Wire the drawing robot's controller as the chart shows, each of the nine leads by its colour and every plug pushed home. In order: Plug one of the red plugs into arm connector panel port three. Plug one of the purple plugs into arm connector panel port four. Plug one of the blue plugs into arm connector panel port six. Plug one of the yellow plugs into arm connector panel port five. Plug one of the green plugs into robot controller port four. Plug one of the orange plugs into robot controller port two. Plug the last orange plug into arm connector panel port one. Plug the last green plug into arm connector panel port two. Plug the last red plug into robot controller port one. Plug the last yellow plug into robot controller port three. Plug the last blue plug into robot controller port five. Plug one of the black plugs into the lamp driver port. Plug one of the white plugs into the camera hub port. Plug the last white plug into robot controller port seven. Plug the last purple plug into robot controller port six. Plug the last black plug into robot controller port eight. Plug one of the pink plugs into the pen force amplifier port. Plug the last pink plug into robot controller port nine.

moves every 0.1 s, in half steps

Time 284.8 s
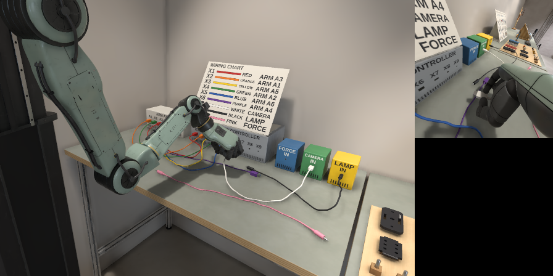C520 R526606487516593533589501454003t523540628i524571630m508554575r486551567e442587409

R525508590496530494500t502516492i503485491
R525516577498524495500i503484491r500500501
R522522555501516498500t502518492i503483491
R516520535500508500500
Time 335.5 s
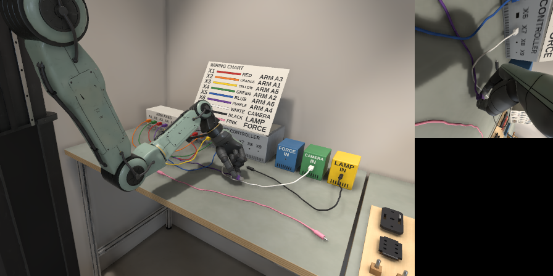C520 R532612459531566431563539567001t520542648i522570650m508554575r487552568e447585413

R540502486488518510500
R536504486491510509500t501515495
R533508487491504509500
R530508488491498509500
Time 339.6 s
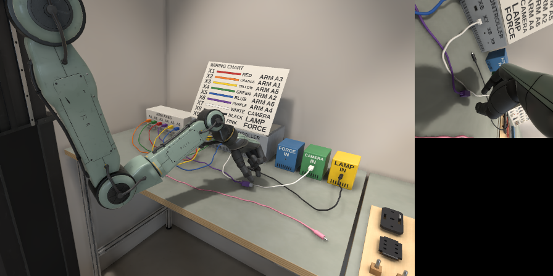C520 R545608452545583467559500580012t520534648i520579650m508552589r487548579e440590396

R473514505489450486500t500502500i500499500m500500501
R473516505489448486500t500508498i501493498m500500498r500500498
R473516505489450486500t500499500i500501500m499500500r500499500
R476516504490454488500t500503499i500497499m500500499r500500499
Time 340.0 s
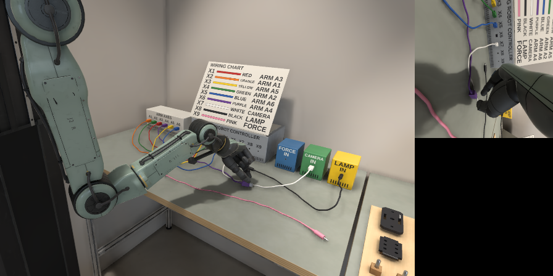C520 R540611454565574481525503597004t520540647i521574648m508552588r487549578e431591389

R484520501493468492500t499495501i499505501m500500502r500500502
R493524501498484495500t500499501i500501501m500500501r500500501
R497524501498492499500t500504500i500497500m500500498r500500498
R500520500t501510498i501490498m500500496r500500496
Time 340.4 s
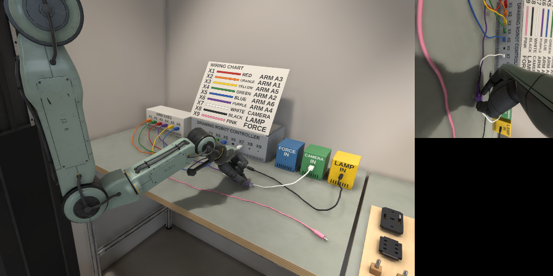C520 R538616454570571490508506599007t520538648i521576650m508552589r487548579e428592386

R500512500500500500500t500497501i500501501m500500501r500500501
Rt499497501i499504501
Rt500505499i500497499m500500501r500500501
Rt501515496i502488496m500500496r500500496
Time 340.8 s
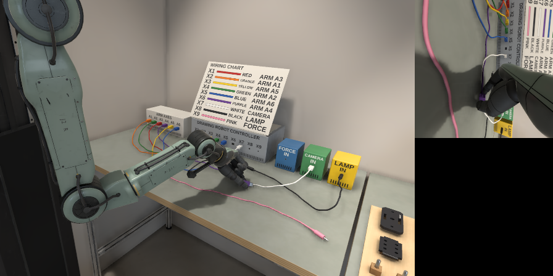C520 R537617454570570490508505600004t519540648i521574649m508552589r487548579e427592386

Rt502520493i503482494r500500496
Rt501510497i501490497m500500496r500500496
R501500498t501507498i501494498m500500496r500500497
Ri501493498m500500496r500500497
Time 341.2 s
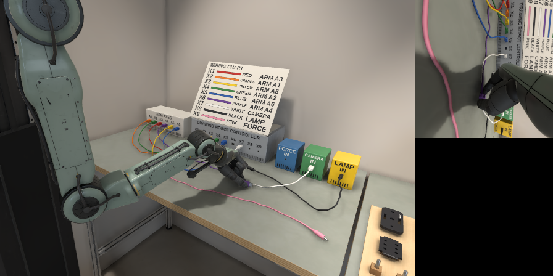C520 R538617454570571490508506599000t520543648i521572649m508552583r487548574e427592386

Rm500500496r500501497
Rt501509498i502491498m500500496r500501497
R500498500t501510497m500500496r500501497
R500494500500504500500i502490497m500501497r500501497
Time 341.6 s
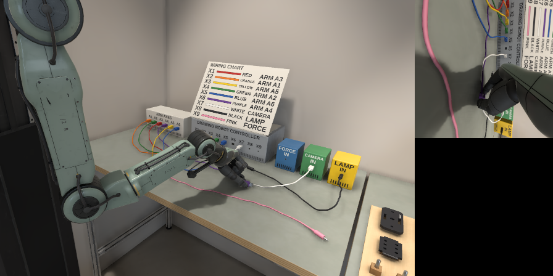C520 R538617454570571490508506599000t520544648i522572649m508553578r487550570e427592386

R501488503502508501500t501511497i501489497m500501498
R501482503504514502500r500502498
R500478500505522503500t501512496i501488496
R500480500508530506500t501513496i502487496
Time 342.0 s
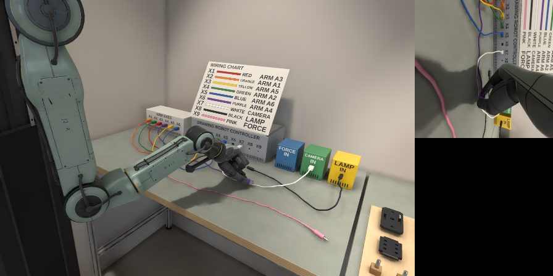C520 R538613454568572484519503598000t520544648i521572650m508554576r487552567e428591387

R502482501509538509500
R503486499513544511500t501514496i502486496
R503492499513548513500t502516495i503484495
R504494497513550513500t502518494i503483494
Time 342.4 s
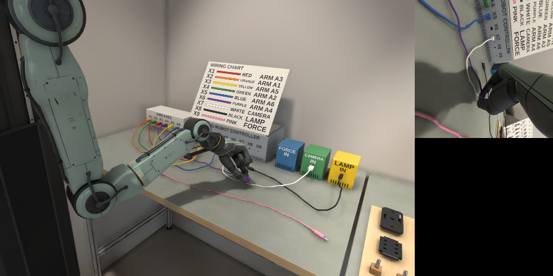C520 R538611453554579471550498587000t519544648i522571650m508554576r487552567e432591390

R503494495513550513500t502519493i503482493
R503496495515550514500
R504496496515550514500
R504494497515550514500
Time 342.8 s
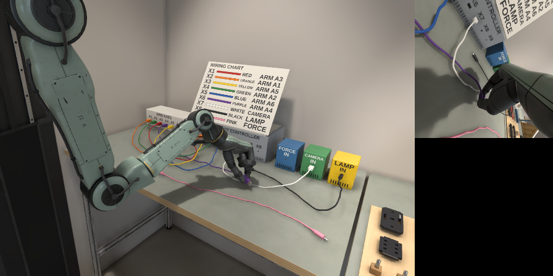C520 R537610452532588464579496561000t519544648i522571650m508554576r487552567e438590397

R504494497513550513500
R502496496515550510500
R502498496517550506500
R501498498517550502500
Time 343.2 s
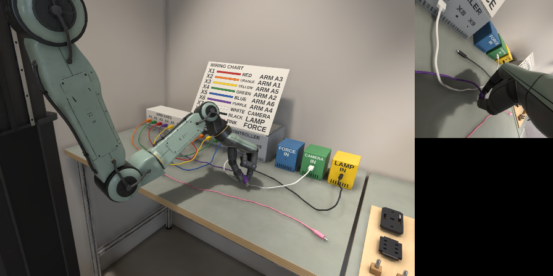C520 R537610451511594468597497525000t519544648i522571650m508554576r487552567e444588403

R500498500519550498500
R497500501520550496500
R497498501518550495500
R497498501517550497500
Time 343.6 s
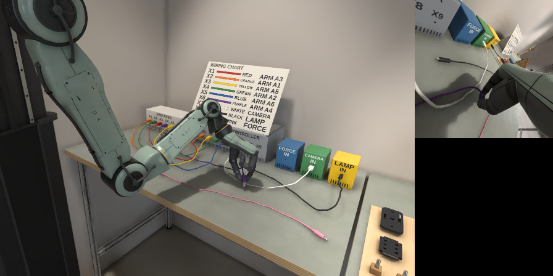C520 R536610452503598479599494486000t519544648i522571650m508554576r487552567e447586407

R497500501517552497500t504519493
R497500501518552495500
R497500501518550495500
R498498499518546495500
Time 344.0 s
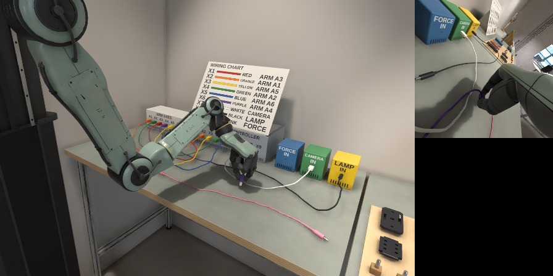C520 R535610453501600493585496448000t519544648i522571650m508554576r487552567e450584411

R499500497515542496500
R504500496510536498500
R506500496507528499500
R506500496503520499500
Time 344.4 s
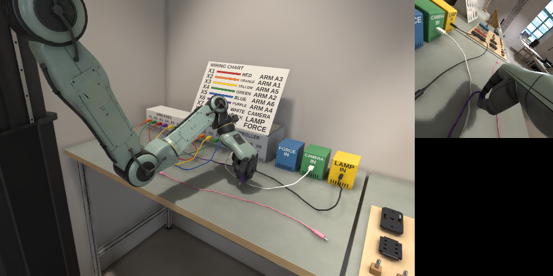C520 R536610452503600502568500426000t519544648i522571649m508554576r487552567e453583414

R504500496500512500500
hold
hold
R500500500
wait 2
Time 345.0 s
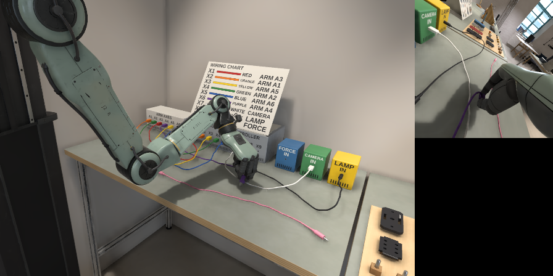C520 R537610452503600502564499423000t519544648i522571649m508554576r487552567e455582415

hold
hold
R504500497503504499500
R506500496504508497500
R506500496502508496500
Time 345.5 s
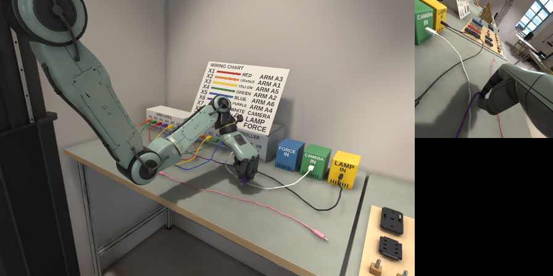C520 R537610452504600503561500421000t519544648i522571649m508554576r487552567e455582414

R504500496502506496500
R504500497
hold
R497500501499492502500
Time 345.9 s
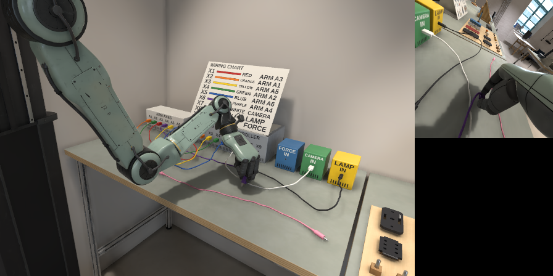C520 R538610451506600504560500420000t519544648i522571649m508554576r487552567e455582414

R495500502498482504500t505519493i502483494
R493500501496472503500
R493500501492462503500
R493500501487454505500
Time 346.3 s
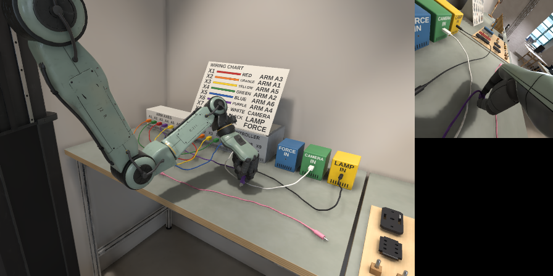C520 R536610451502600499578498438000t520544648i521571650m508554576r487552567e452584411

R493500501484450505500
R493502501482448505500
R496502500480448504500
R496500498480448504500
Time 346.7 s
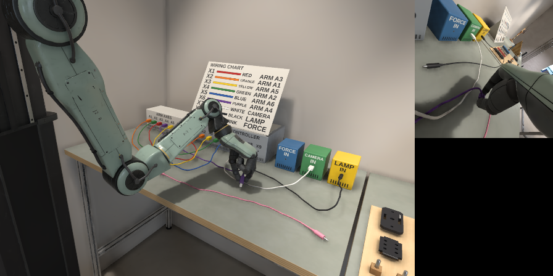C520 R535610451501599485596495474000t521544648i521571650m508554576r487552567e448586407

R496502498480448504500
R496502498480448504500
R495502497479450503500
R496502500478450505500
